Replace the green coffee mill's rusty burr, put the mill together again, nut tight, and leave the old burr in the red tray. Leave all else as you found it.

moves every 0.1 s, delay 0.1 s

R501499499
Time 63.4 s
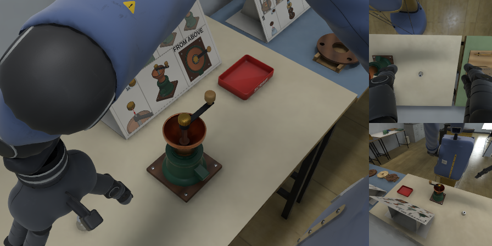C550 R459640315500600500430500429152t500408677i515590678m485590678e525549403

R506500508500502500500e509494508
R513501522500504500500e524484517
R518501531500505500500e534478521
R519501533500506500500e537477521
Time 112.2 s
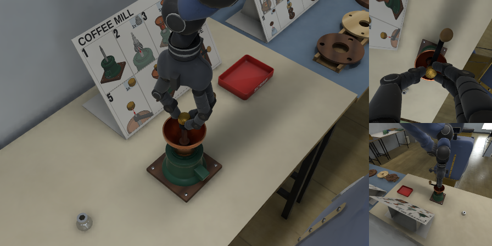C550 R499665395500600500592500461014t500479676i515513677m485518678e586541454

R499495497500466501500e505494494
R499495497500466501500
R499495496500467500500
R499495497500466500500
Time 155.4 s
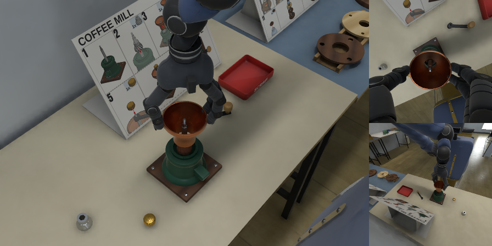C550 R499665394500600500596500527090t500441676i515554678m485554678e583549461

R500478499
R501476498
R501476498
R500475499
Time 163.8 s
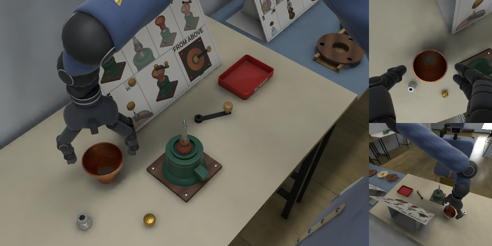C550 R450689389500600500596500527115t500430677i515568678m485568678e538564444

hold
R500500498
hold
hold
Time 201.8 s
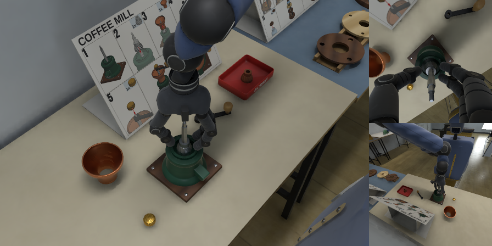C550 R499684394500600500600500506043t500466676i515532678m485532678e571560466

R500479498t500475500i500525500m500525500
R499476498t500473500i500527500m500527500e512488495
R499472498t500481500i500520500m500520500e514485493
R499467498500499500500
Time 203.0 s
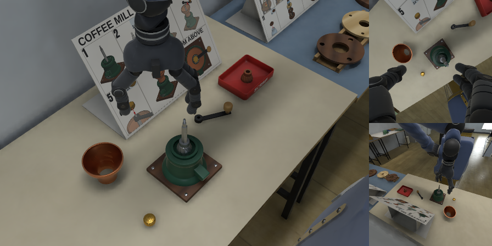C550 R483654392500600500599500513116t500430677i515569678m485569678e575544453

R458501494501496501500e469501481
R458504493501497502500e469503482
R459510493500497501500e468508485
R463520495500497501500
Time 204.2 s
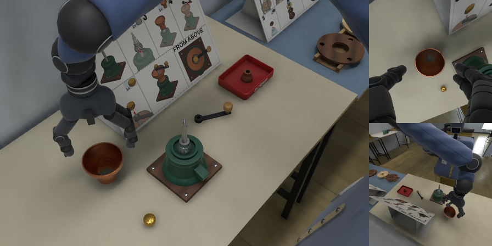C550 R450684389501600500596500527116t500430677i515569678m485569678e540560443

R500522499
R500519498
R500516499
R501513499
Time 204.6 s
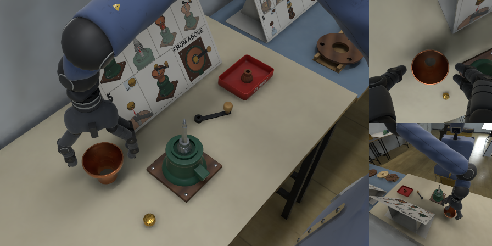C550 R450694389500600500596500526116t500430677i515569678m485569678e536566445

R500509499
R500504499
hold
R500499498
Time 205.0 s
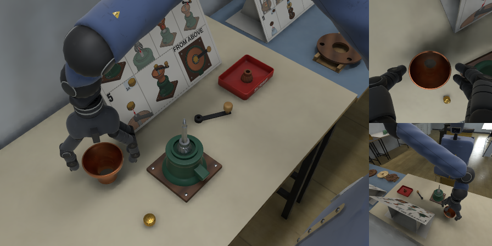C550 R450698389500600500596500526116t500430677i515569678m485569678e535569446

hold
Rt500507500i500497500m500496500
Rt500508500i500496500
Rt500506500i500496500m500495500
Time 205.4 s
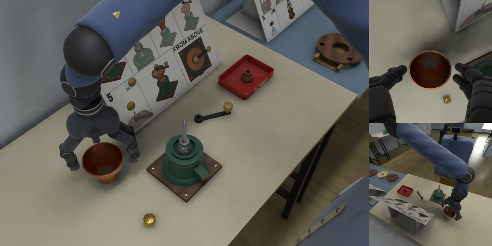C550 R450698389500600500596500526111t500434677i515567678m485567678e535569446

Rt500501500i500496500m500495500
Ri500496500m500495500
Ri500496500m500495500
Rt500502500i500496500m500495500
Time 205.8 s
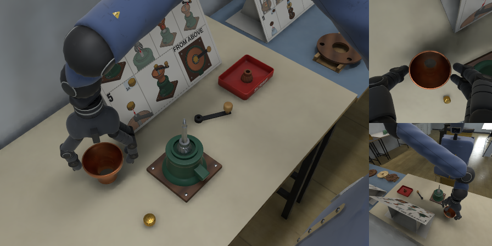C550 R450698389500600500596500526103t500437677i515563678m485561678e535569446

Rt500503500i500496500m500495500
Rt500504500i500495500m500495500
Rt500499500i500495500m500495500
Rt500498500i500495500m500495500
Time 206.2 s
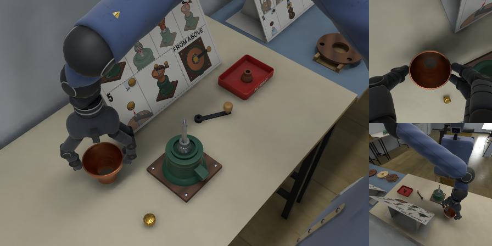C550 R450698389500600500596500526096t500438677i515558678m485556678e535569446

Ri500495500m500501500
Ri500495500m500501500
Rt500503500i500500499m500499500
Rt500510500i500495500m500493500
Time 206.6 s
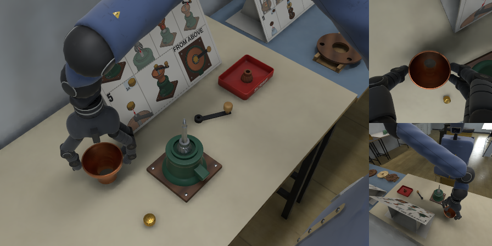C550 R450698389500600500596500526095t500436677i515554678m485555678e535569446

Rt500517499i500490499m500488499
Rt500521499i500484499m500485499
hold
Rt500521499i500483499m500483499
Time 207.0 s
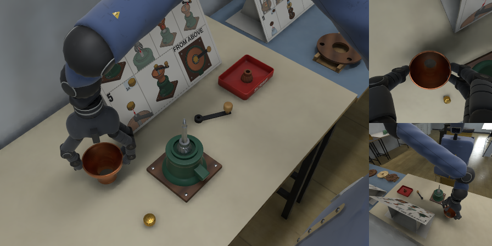C550 R450698389500600500596500526091t500440676i515553678m485553678e535569446

hold
hold
R500495499
R500491498
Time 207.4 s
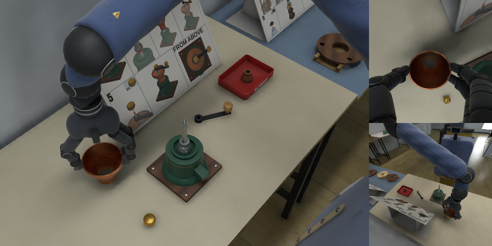C550 R450698389500600500596500526090t500440676i515553678m485553678e535569446

R500487498
R500485498
R500483499
R500481499e505489495
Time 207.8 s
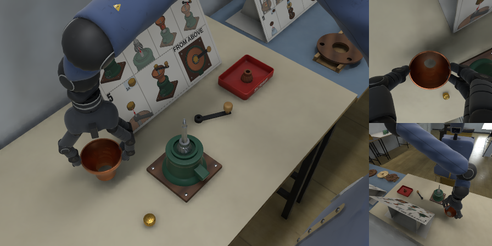C550 R450693389500600500596500527090t500440676i515553678m485553678e536567445

R500479499
R500477499
R500476499
R500473499
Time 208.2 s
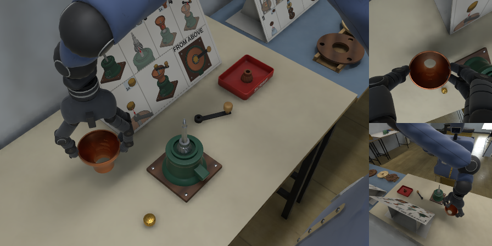C550 R450685389500600500596500527090t500440676i515553678m485553678e540561444

R500471499
R500469499
R500467499
R500465498e510483489
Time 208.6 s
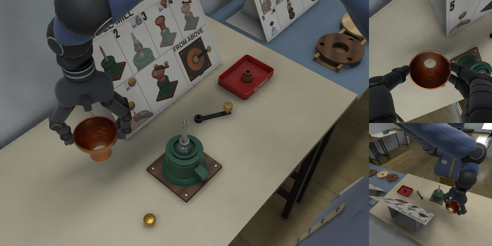C550 R450673389500600500596500526090t500440676i515553678m485553678e544556442

R501463498e511481487
R502461498
R507460499
R514461500
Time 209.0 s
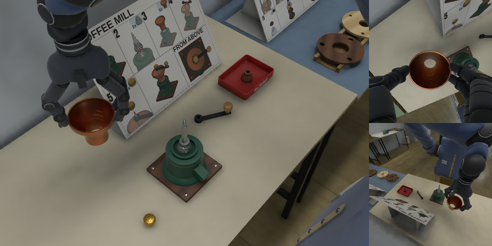C550 R451655389500600500596500526090t500440676i515553678m485553678e550547437

R523464500
R531470500
R537478502
R540485503e533490512
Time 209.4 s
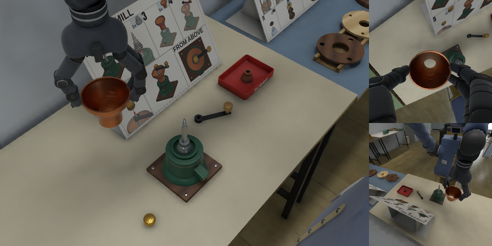C550 R462641390499600500596501526090t500440676i515553678m485553678e561540438

R540492503
R539495503
R536498503
R534499502
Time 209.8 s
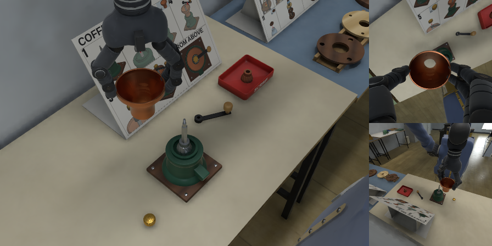C550 R478638392499600500596501526090t500440676i515553678m485553678e576537444

R532499501
R530499500
R527503500e520502510
R522507501
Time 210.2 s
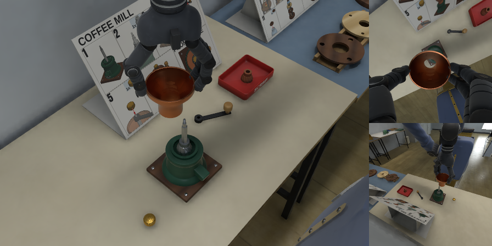C550 R492638393499600500596501526090t500440676i515553678m485553678e588537451

R514513500
R506517499
R502518499
R501517498
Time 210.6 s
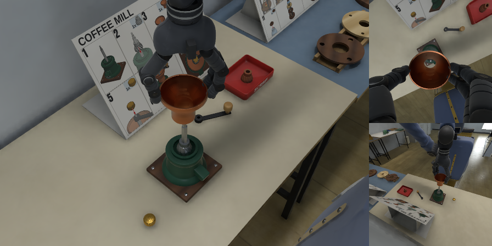C550 R499645394500600500596500526090t500440676i515553678m485553678e591540455

R501514498
R501511498
hold
R500500498
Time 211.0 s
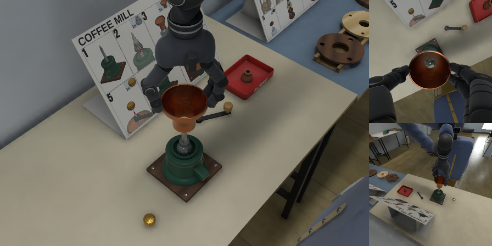C550 R500652394500600500596500527090t500440676i515553678m485553678e588543457

hold
hold
R500504499e500501501
R500509499
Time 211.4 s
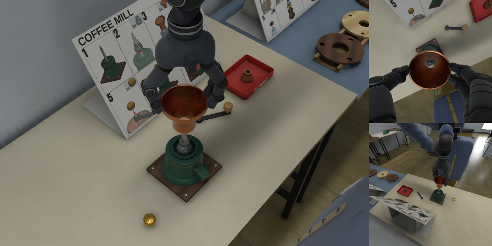C550 R500652393500600500596500526090t500440676i515553678m485553678e588543457

R500511499
R500511499
R501513499
R501515498
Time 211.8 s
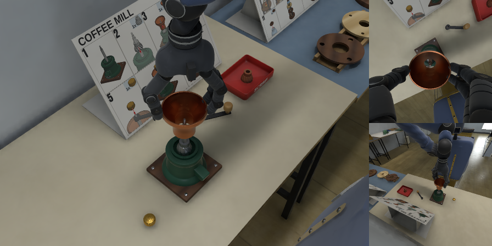C550 R500658394500600500596500526090t500440676i515553678m485553678e586545459

R501515498
R500515499
R499513499
R500512498e495505503
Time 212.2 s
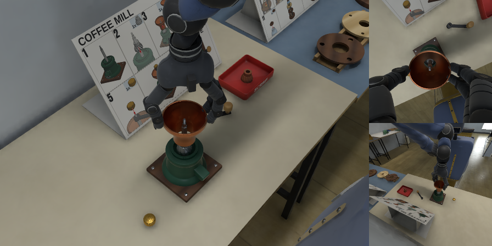C550 R500665394500600500596500527090t500440676i515553678m485553678e583549461

R500510498
R501509499
R500508499
R500507499
